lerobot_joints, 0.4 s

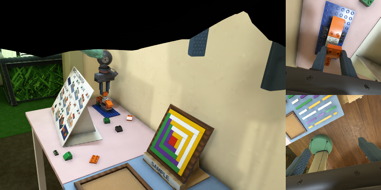R joints 65 71 -42 122 -84 115 -132, 599 -433 618, 0 0 -100, 0 -100 0, 110. L joints 78 68 -113 76 94 -56 -63, 722 709 122, 0 0 -100, -94 -33 1, 30. Torso joints 887. Base. Camera 423 -633 672, 35 86 -38, 93 -35 6
{"right_j1.pos": 64.6, "right_j2.pos": 71.3, "right_j3.pos": -41.5, "right_j4.pos": 121.6, "right_j5.pos": -84.1, "right_j6.pos": 114.5, "right_j7.pos": -131.8, "right_grip.pos": 100, "left_j1.pos": 78.1, "left_j2.pos": 67.7, "left_j3.pos": -113.0, "left_j4.pos": 76.0, "left_j5.pos": 94.3, "left_j6.pos": -55.7, "left_j7.pos": -62.7, "left_grip.pos": 28, "t1.pos": 887.1, "forward.pos": 0.0, "left.pos": 0.0, "turn_left.pos": 0.0}

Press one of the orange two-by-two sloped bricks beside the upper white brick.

{"right_j1.pos": 64.7, "right_j2.pos": 71.3, "right_j3.pos": -41.5, "right_j4.pos": 121.6, "right_j5.pos": -84.1, "right_j6.pos": 114.5, "right_j7.pos": -131.8, "right_grip.pos": 100, "left_j1.pos": 74.9, "left_j2.pos": 66.2, "left_j3.pos": -112.7, "left_j4.pos": 70.7, "left_j5.pos": 97.1, "left_j6.pos": -53.3, "left_j7.pos": -70.9, "left_grip.pos": 0, "t1.pos": 887.0, "forward.pos": 0.0, "left.pos": 0.0, "turn_left.pos": 0.0}
